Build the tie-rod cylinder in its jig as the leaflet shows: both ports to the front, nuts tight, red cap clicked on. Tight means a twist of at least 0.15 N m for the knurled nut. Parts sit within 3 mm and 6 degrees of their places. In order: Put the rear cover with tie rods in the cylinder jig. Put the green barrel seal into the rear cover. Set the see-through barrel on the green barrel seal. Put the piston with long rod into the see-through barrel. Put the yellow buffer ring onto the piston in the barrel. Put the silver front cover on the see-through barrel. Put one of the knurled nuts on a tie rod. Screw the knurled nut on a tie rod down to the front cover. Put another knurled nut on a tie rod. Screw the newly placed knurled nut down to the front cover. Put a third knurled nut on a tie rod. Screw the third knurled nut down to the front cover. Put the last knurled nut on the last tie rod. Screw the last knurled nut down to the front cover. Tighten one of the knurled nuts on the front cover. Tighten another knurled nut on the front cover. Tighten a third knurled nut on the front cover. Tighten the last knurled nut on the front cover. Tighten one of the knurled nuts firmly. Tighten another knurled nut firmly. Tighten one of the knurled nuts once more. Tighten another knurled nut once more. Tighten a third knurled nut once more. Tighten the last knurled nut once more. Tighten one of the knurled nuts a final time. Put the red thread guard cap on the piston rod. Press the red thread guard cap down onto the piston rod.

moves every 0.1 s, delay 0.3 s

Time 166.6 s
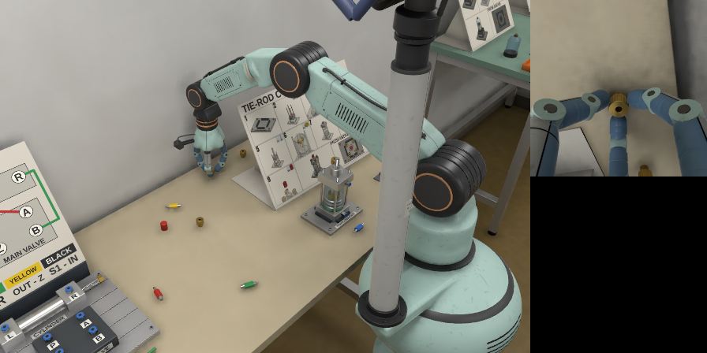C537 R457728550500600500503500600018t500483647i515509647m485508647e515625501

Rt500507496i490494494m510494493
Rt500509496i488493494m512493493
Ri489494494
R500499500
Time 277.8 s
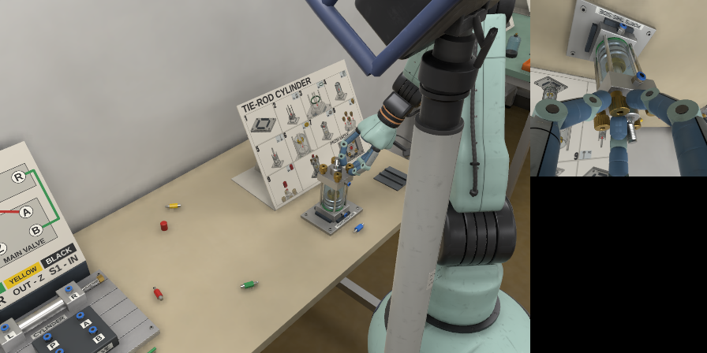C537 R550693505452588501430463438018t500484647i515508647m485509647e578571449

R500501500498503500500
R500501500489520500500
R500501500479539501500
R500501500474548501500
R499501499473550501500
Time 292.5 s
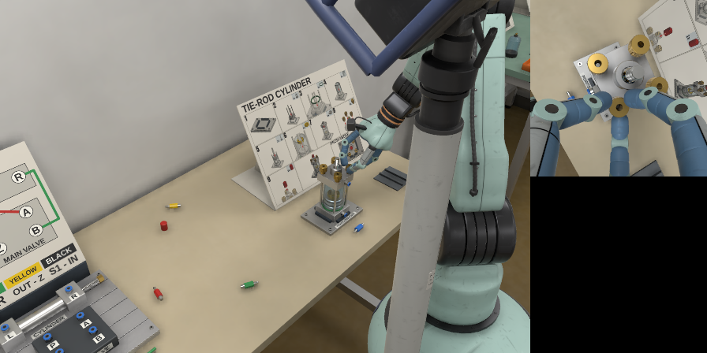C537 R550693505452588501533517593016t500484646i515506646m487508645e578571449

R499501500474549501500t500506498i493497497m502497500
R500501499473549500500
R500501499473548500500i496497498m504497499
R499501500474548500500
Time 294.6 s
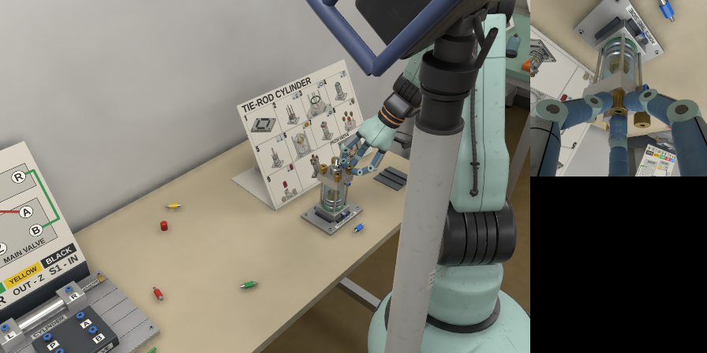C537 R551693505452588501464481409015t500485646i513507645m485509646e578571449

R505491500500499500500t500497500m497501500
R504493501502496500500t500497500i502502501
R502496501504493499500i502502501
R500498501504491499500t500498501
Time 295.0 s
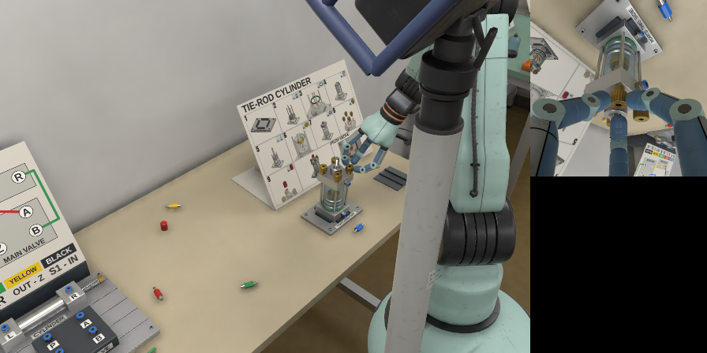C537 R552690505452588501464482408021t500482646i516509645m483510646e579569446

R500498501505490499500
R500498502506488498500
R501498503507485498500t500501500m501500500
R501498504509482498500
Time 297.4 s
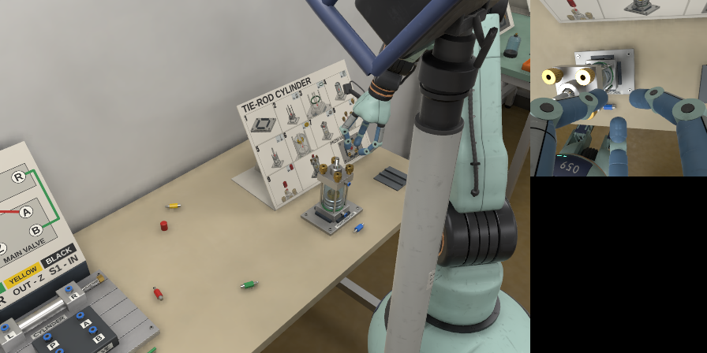C537 R554686518474597500594525524025t500479647i518510646m481510646e575571450

R498500501503488499500
R497500501503487499500
R497501501503486499500
R497501500504485498500
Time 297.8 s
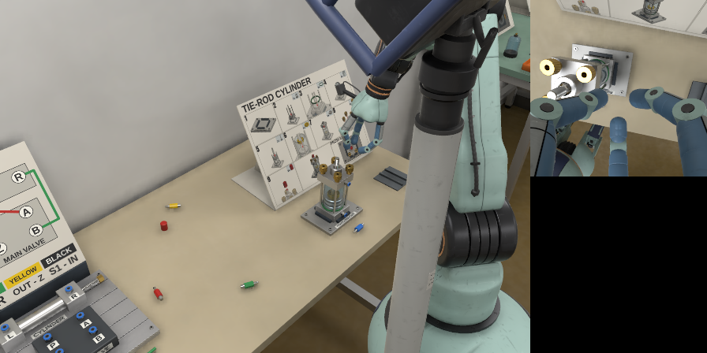C537 R553686518476597500588522543025t500479647i518510646m481510646e574571450

R496500500504483498500
R495500499504479498500
R494500499505477498500
R494500499506474497500
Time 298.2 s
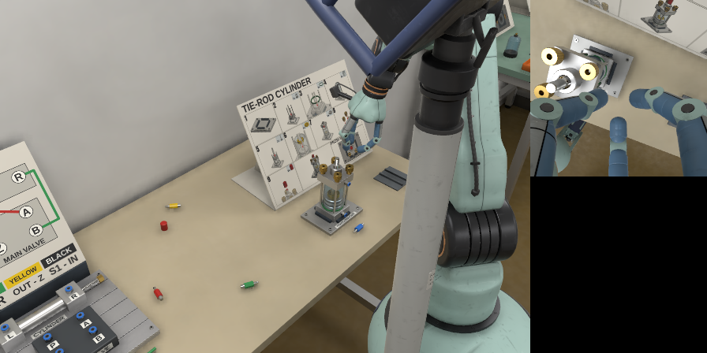C537 R552686519478598500577517562025t500479647i518510646m481510646e573572450

R494500498506471497500
R493501497505467497500
R493501497505464496500
R493501497505464496500
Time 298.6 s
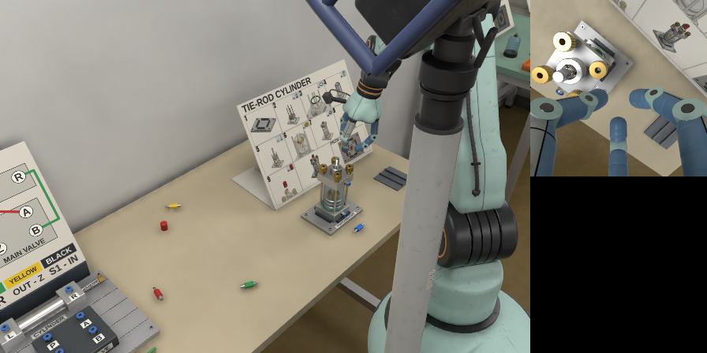C537 R550686518482598501549509587025t500479647i518510646m481510646e572572449

R493501496505463496500
R493501496505463496500
R493501496504464496500
R493502496503466497500
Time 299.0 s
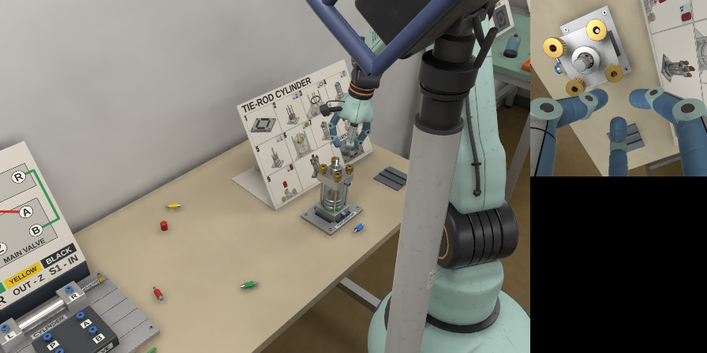C537 R547686517487599500498500600025t500479647i518510646m481510646e569572449

R494502497502469497500
R495502498501473497500
R495501498501476497500
R496502498501478498500
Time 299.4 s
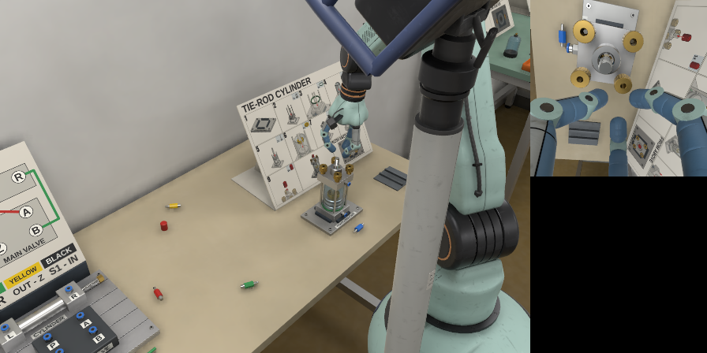C537 R544687515493600500447496585025t500479647i518510646m481510646e567572448

R497502498501481498500
R498502498501484498500
R498502499500487499500
R498502499500488499500
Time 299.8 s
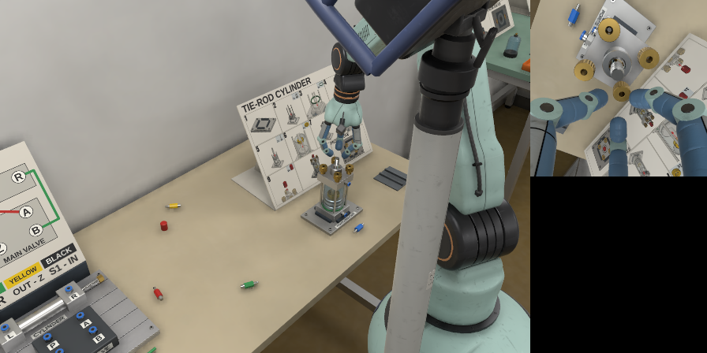C537 R542688514497600500419498558025t500479647i518510646m481510646e566572449

R499502499500489499500
R499503499500489499500
R499505500500490499500
R499510500500494499500
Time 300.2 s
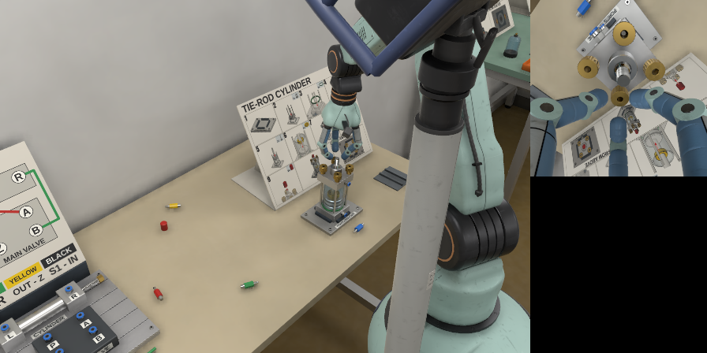C537 R542689514499600500410499543025t500479647i518510646m481510646e565572449

R500513500t500506500i496497500m505498500
R500509500t500503500i499499500m502499500
Rt500506498i493496497m507496497
Rt500505500i496498500m504498500
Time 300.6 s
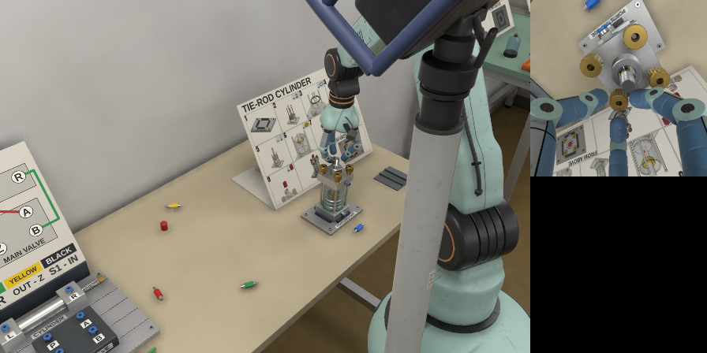C537 R542692513500600500406500533025t500480647i518510646m482510646e564574451

Rt500499500i500500501
R500500500t500502499i497498499m503498499
Rt500508495i490494494m510494494
Rt500512494i487492491m513493491
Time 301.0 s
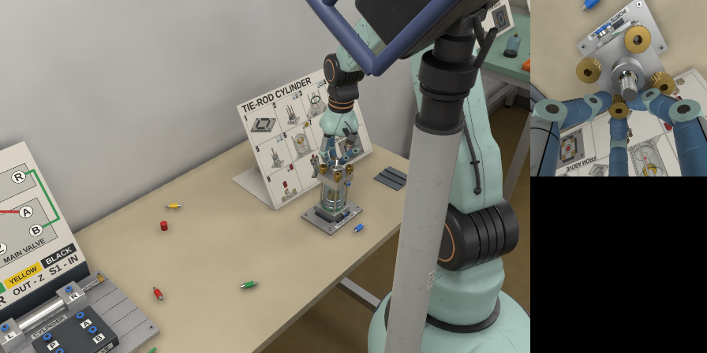C537 R542693513500600500406500533017t500484647i514509647m486508647e564574451

Rt500509496i490494494m510495494
hold
R500499500500502500500
R500499500500513500500
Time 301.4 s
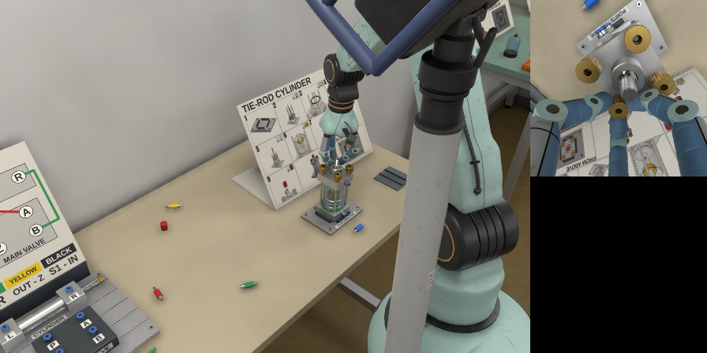C537 R542693514500600500406500533014t500485646i513508645m487507645e563574451

R500500500500526500500i490493494m510494494
R500500500500532500500t500509496i489494494m510493494
R500500500500530500500
R500500500500519500500t500510495i487494493m511492493
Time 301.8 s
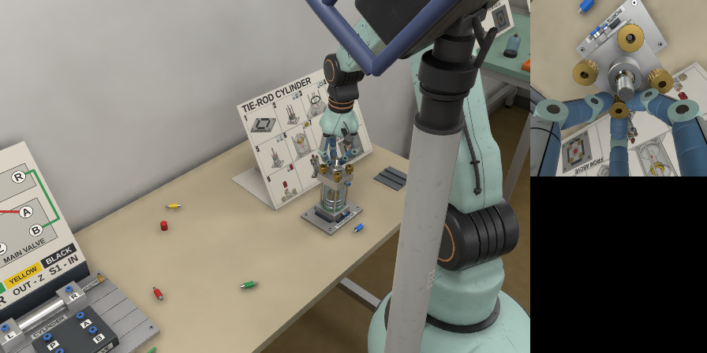C537 R542693514500600500414500551014t500485646i514507645m487508645e563574452

hold
Ri486494493
Rm512491493
Rt500508496i489495494m509493495
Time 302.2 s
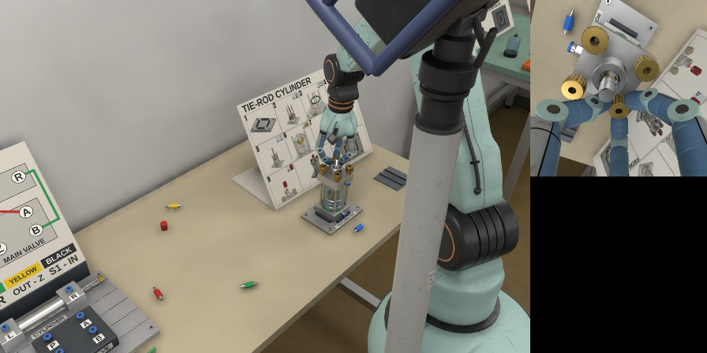C537 R542694514500600500433500574014t500485646i514507645m488508645e563574452

Rt500503499i496498499m503498499
Rt500499500i501500500m499501500
Rt500497500i502501500m498501500
R500500500
hold
R500500500500498500500
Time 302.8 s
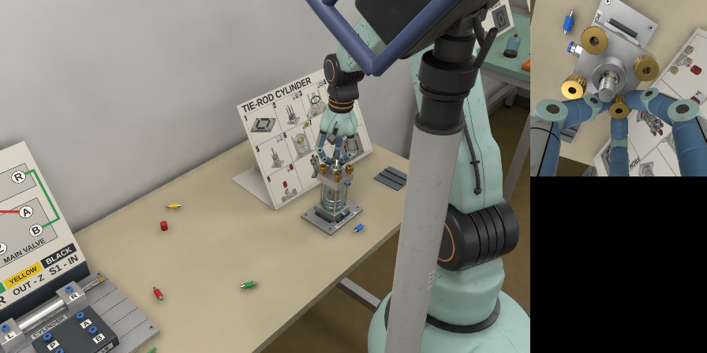C537 R542693514500600500432500574017t500483646i515508646m486509645e564574452

R500500500500486500500
R500500500500474500500
R500500500500468500500
R500500500500469500500t500503501i497499501m501499501
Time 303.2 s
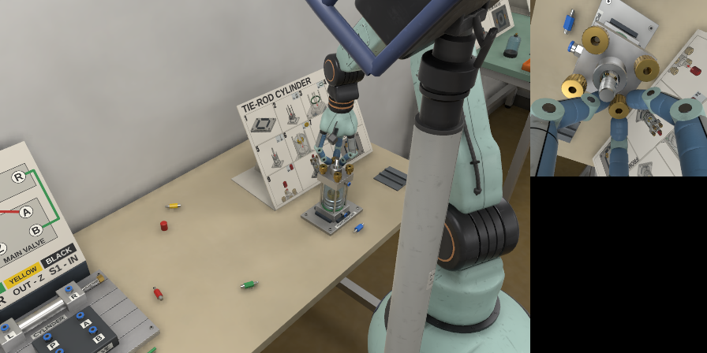C537 R542693514500600500426500567019t500482646i516508645m485509645e564574452

R500500500500481500500i493497501
Rt500503501i497499501m502498501
Rt500499500i501501500m503498501
Rt500504498i495497497m504498498
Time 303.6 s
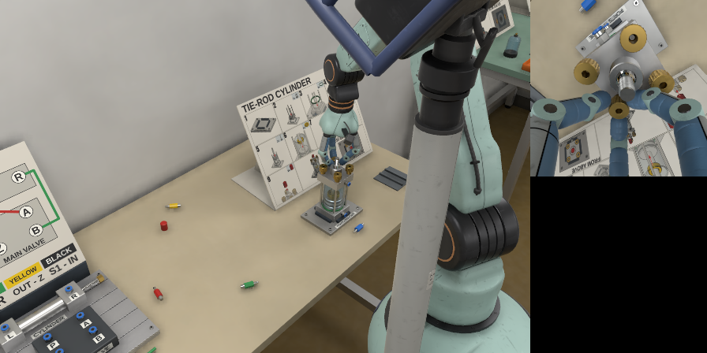C537 R542693514500600500405500532017t500484647i514508647m485509646e564574452

Rt500509495i488493493m510495494
Rt500511495i486492493m511494493
hold
R500499500500502500500
R500500500500513500500t500509496
R500500500500526500500
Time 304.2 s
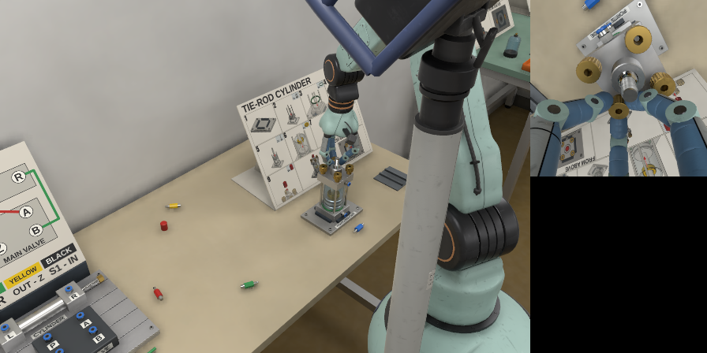C537 R542694514500600500405500532014t500485646i513507646m487508646e563574452

R500500500500531500500
R500500500500530500500
R500499500500519500500
hold
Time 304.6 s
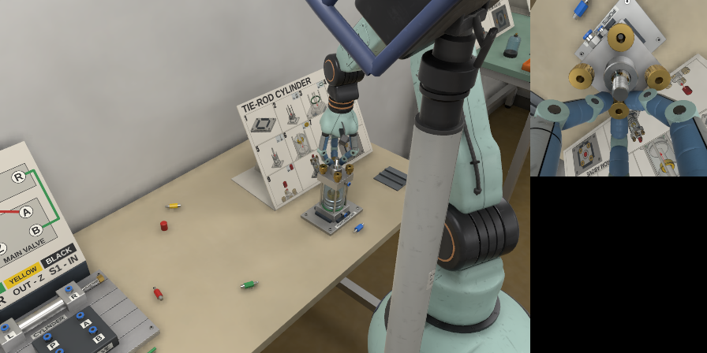C537 R542694514500600500420500560014t500485646i513507646m487508646e563574452

hold
hold
hold
hold
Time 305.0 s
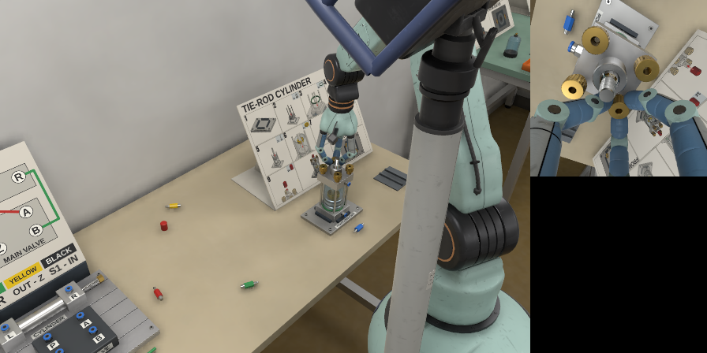C537 R542693513500600500431500573014t500485646i513507646m487508646e564574452

hold
hold
Rt500505498i493497497m505496497
Rt500501500i499500500m501500500
Rt500498500i502501500m498501500
Rt500496500i503502500m497502500
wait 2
Rt500499500i502501500m499500500
Rt500499500i501501500m499500500
R500500500500493500500t500499500m498500501
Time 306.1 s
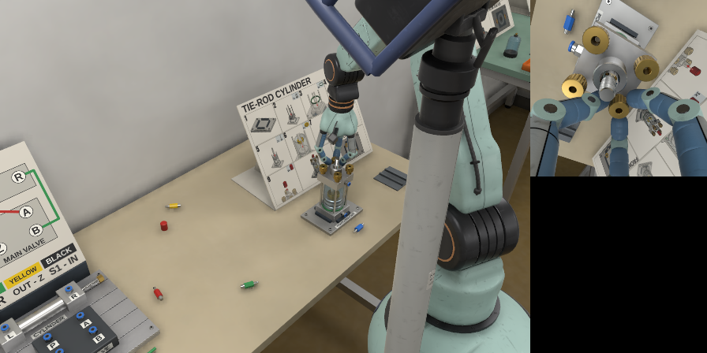C537 R542693514500600500431500573022t500481647i517509647m484510646e564574451

R500500500500480500500t500499500
R500500500500471500500
R500500501500468500500
R500500501500476500500t500510500i495497500m505497500
R500500500500489500500
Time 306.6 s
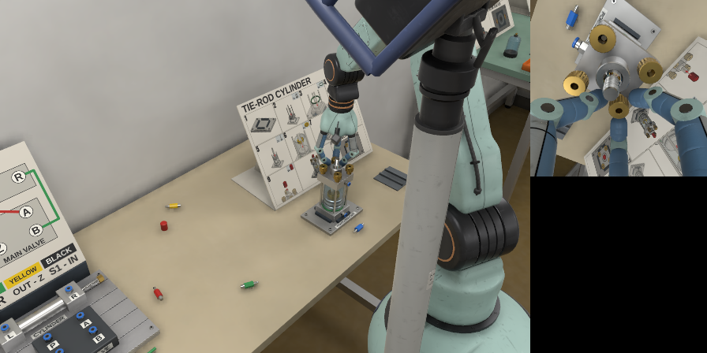C537 R542693514500600500418500558024t500480646i518510647m482510647e564574451

Rt500505500i495497500m505497500
Rt500499499i499500499m505497499
Rt500506497i494496497m506497497
Rt500512495i487493493m511493493
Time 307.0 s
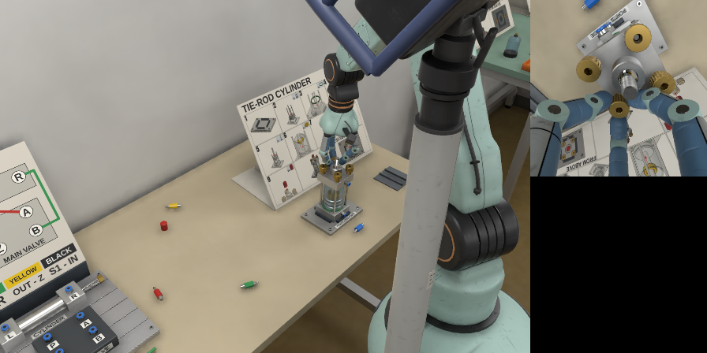C537 R542693514500600500405500532016t500485648i515508648m486508647e564574451

R500500500500507500500t500517492i481489489m517490489
R500500500500520500500t500517492m517490489
R499499500500529500500
R499499500500532500500
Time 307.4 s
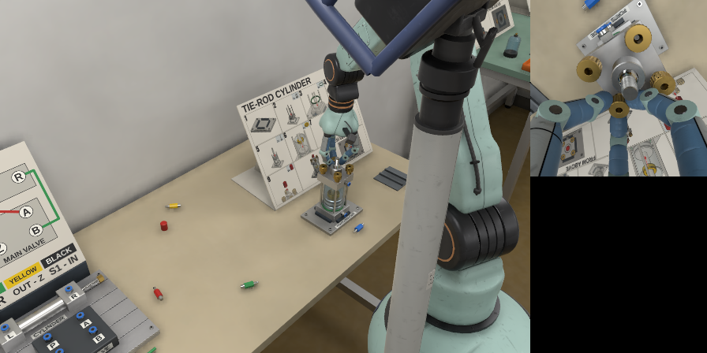C537 R542693514500600500406500534014t500486647i514508647m487508647e564574452

R500500500501526500500
R500500500501512500500
R499499500500503500500
hold
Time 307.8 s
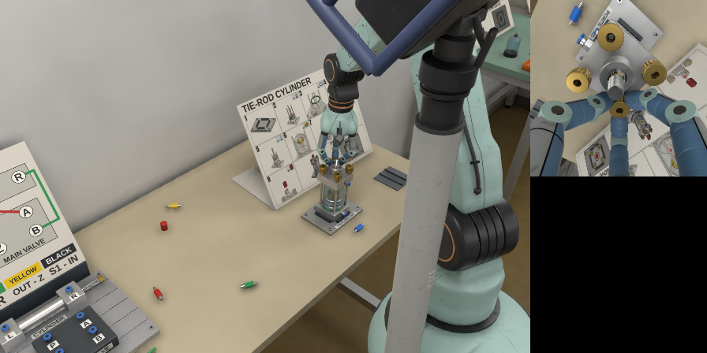C537 R542693514500600500428500569013t500486647i514507647m488508646e564574451

hold
Rt500508496i490495495m508494495
Rt500501500i499500500m501500500
Rt500498500i502501500m498501500
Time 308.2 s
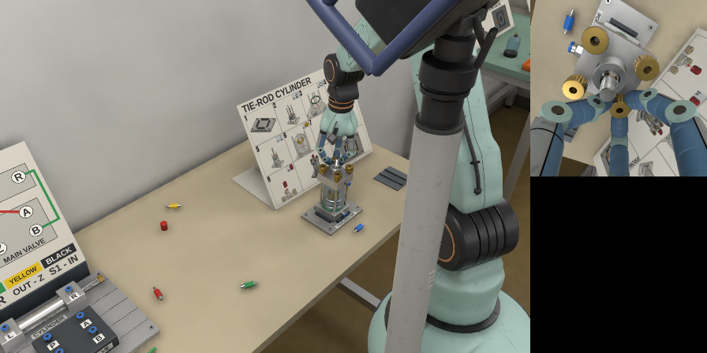C537 R542693514500600500432500573014t500486647i514508647m487508647e563574451

R500500500t500496500i504502500m497502500
Rt500494499i505503499m495503499
Rt500494499i503502500m496502500
Rt500497499i501501500m498501500
hold
R500500500500493500500t500501500i499500500m500499500
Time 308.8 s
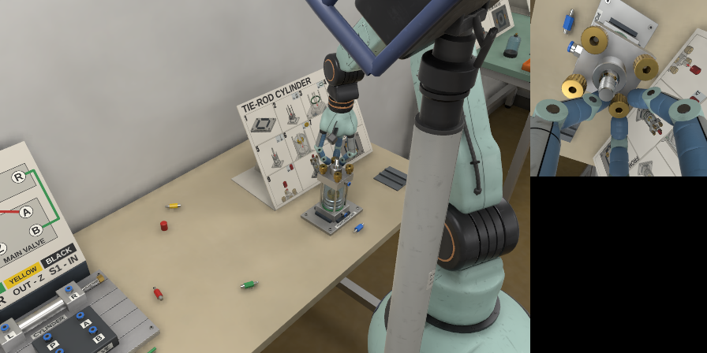C537 R541693514500600500432500573024t500480647i518510647m483510646e564574451

R500500500500479500500
R499500500500470500500
R499499500500467500500
R500499500500474500500t500510500i495497500m509495500
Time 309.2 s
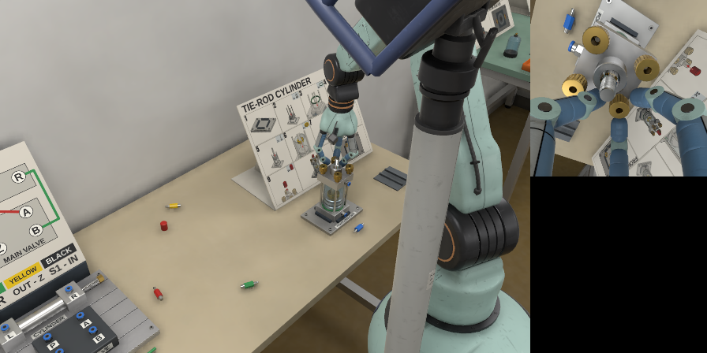C537 R542693514500600500426500567026t500479646i518510647m482511646e564574451

R500500500500488500500
Rt500505500i495497500m505497500
Rt500499499i495497499m500500499
Rt500507496i493496496m508495495
